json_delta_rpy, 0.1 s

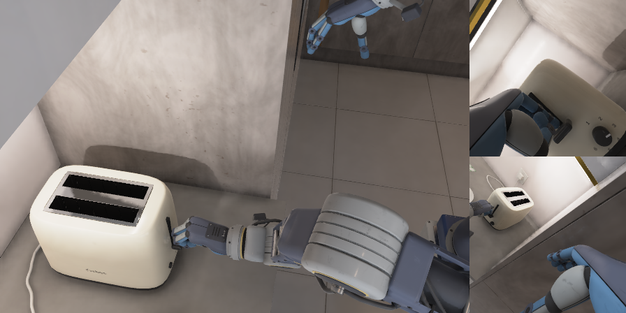R 555 -323 1312, 0 0 -100, 100 0 0, 81, tips 13 -10 103, 18 89 104, 3 89 105, -11 90 102. L 811 -47 1009, 72 0 -69, -69 0 -72, 0, tips 17 -37 67, 15 -39 104, 5 -37 63, -8 -33 55. Camera 612 431 1765, 13 -69 -71, -98 -19 1

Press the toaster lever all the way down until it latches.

{"left": {"position": {"x": 0.0, "y": 0.3, "z": -0.3}}}
